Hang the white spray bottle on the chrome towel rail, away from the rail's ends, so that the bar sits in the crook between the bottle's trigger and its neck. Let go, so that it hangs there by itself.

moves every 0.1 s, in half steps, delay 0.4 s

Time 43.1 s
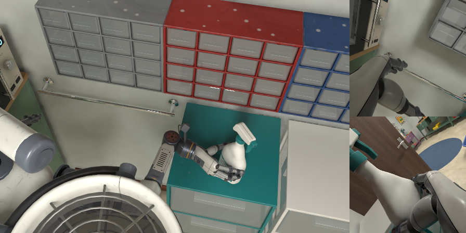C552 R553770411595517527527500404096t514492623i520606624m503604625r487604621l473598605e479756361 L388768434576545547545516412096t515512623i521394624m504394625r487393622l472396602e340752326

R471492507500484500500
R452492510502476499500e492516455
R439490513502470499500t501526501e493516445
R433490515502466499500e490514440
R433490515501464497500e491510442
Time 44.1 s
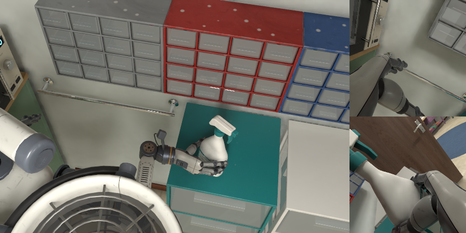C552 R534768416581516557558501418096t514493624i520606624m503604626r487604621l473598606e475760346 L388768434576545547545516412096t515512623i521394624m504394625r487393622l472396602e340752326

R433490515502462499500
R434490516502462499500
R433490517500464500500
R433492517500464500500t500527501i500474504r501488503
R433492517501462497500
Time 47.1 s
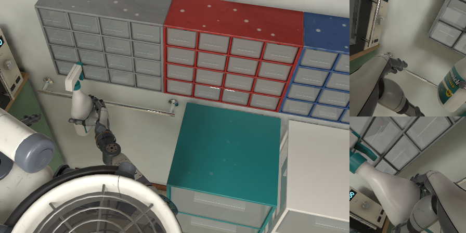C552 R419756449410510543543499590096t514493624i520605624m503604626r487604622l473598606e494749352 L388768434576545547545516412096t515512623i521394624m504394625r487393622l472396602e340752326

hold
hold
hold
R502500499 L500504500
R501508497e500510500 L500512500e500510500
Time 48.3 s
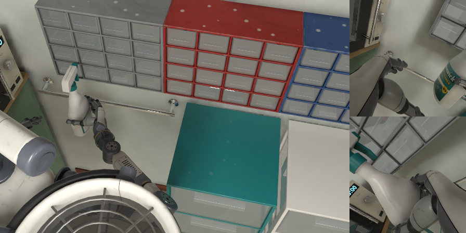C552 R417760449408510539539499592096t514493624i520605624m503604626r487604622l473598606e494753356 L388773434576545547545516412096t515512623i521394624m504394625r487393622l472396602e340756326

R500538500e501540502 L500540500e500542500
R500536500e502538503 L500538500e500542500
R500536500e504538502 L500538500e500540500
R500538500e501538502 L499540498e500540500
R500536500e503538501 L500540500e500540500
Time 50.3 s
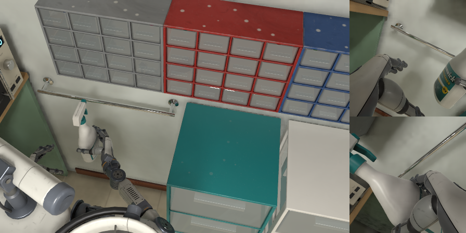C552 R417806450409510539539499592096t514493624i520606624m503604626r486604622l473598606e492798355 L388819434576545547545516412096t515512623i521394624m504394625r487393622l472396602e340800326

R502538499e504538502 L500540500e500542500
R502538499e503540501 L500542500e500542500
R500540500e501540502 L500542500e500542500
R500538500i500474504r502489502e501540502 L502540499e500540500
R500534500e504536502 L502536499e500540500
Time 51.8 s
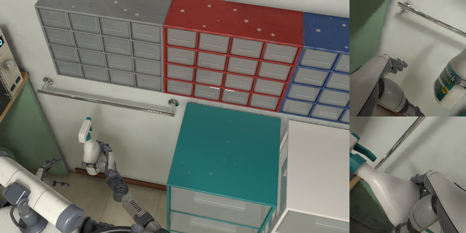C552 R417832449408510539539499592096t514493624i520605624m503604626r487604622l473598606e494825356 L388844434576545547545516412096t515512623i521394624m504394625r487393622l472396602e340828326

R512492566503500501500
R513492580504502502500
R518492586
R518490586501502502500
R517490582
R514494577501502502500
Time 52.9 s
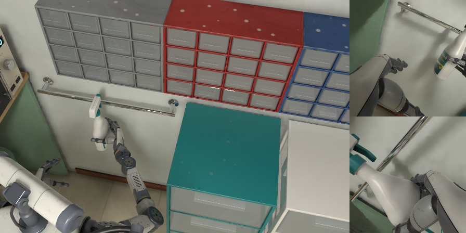C552 R422830481408507540540497592096t514493624i520605624m503604626r487604622l473598606e481823377 L388844434576545547545516412096t515512623i521394624m504394625r487393622l472396602e340828326

R503516519502502499500
R501520509
R501520502
R501520502503502501500
R501518502
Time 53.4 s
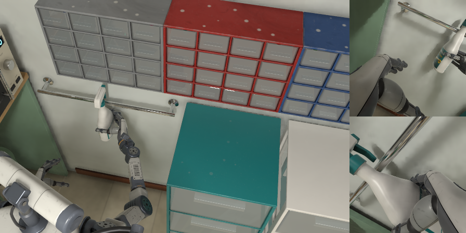C552 R425831493409507540540497592096t514493624i520605624m503604626r487604622l473598606e471820386 L388844434576545547545516412096t515512623i521394624m504394625r487393622l472396602e340828326

R500518500
R501518502502500499500
R499514503
R498510501
R500508500
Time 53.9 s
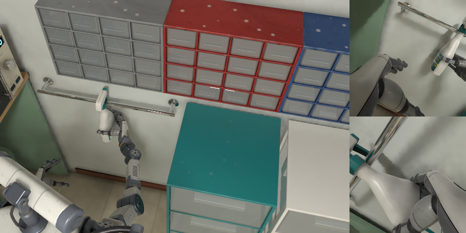C552 R425837494409506541541495591096t514493623i520605624m503604626r487605622l473598606e464821388 L388844434576545547545516412096t515512623i521394624m504394625r487393622l472396602e340828326

Rt501528501i500476504r500489502
hold
hold
R500498500500500500500
hold
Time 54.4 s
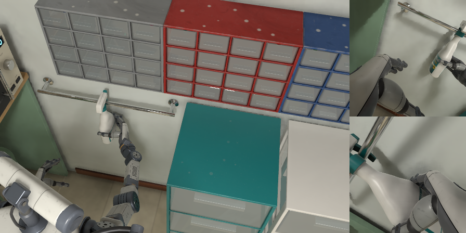C552 R425841495409506541541494591096t515493624i521605624m504604626r487604622l473598606e461819390 L388844434576545547545516412096t515512623i521394624m504394625r487393622l472396602e340828326

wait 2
R500500500t499516502i500485504m501489501r500494502
Rt500503501i500498501m500498501r500499500l500501500
Rt500498500i500501499m500502499r500502500l500501499
Rt500497500i500503498m500503498r500503499l500503498
Rt500495499i500509495m500507496r500506497l500508496
Rt500492496i500508494m500508495r500506497l499510494
Rt500494497i500504498m501507496r501506496l499507496
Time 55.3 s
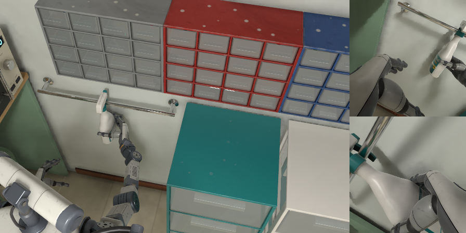C552 R425841494409506541541493591096t516492624i521607624m504605626r487605622l473598605e461819390 L388844434576545547545516412096t515512623i521394624m504394625r487393622l472396602e340828326

Rt499498499i500497502m501502499
R504502500t499502500i500495503m500497502r501500500
R517506494t500501500i500495503m500495503r500497502
R528506489
R535504487
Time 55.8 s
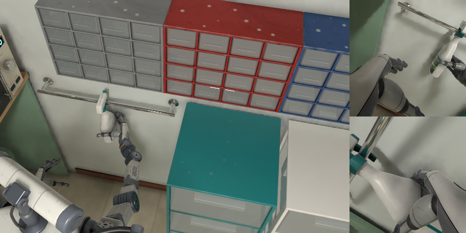C552 R425841494409506541540493591096t516481620i521615618m504614621r487613618l472608600e461819390 L388844434576545547545516412096t515512623i521394624m504394625r487393622l472396602e340828326

R537498481
R535490463
R528484444
R514480426
R501478416500500500500
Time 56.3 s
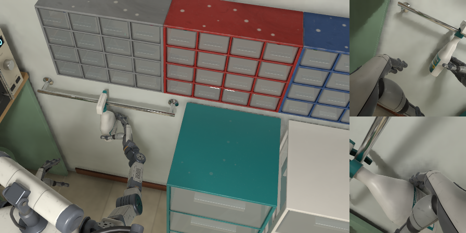C552 R431842492409506541541494591096t515483620i521610622m504611623r488612619l472609599e466822386 L388844434576545547545516412096t515512623i521394624m504394625r487393622l472396602e340828326

R487478413e559510421
R480482418t500501500
R480486429
R484488446
R488492463
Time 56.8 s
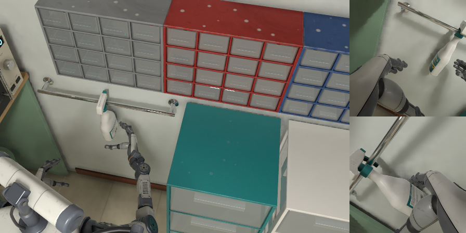C552 R436838476409507542541494591096t515483620i521610622m504610623r488612619l472609599e480829369 L388844434576545547545516412096t515512623i521394624m504394625r487393622l472396602e340828326

R492494477502498499500
hold
R499500498500498500500
hold
hold
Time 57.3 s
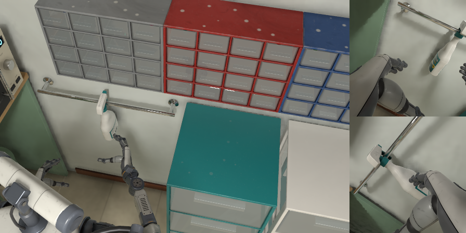C552 R432834459409506542542494591096t515484620i521610622m504610623r488612619l472609599e488829354 L388844434576545547545516412096t515512623i521394624m504394625r487393622l472396602e340828326

hold
hold
hold
hold
hold
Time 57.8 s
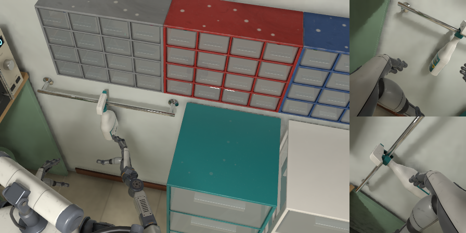C552 R431834457409506541541494591096t515484620i521610622m504610623r488612619l472609599e488829353 L388844434576545547545516412096t515512623i521394624m504394625r487393622l472396602e340828326

hold
hold
hold
hold
hold
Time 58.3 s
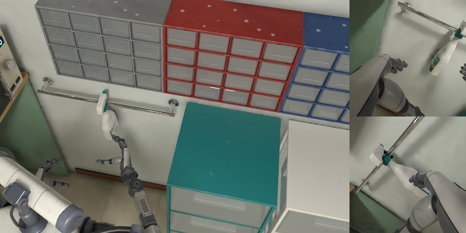C552 R431834458409506541541494591096t515484620i521610622m504610623r488612619l472609599e488829353 L388844434576545547545516412096t515512623i521394624m504394625r487393622l472396602e340828326

done
